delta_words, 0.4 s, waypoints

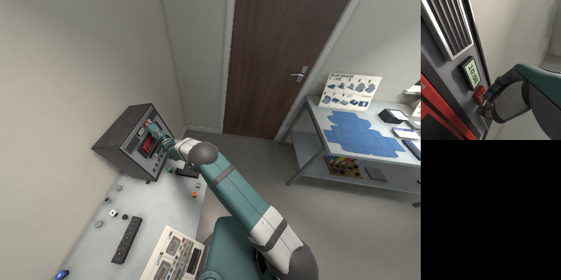R -354 578 589, -55 34 77, -33 -93 17, 14, tips 15 32 125, 21 60 125, 4 62 125. Base. Head 16 50. Camera 894, 0 77 64, 100 0 0

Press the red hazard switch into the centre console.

R right 29 down 2 near 40 tipnear 5 ccw 1 tipright 3 open 53t500477500i501531500m500523500 B500500501
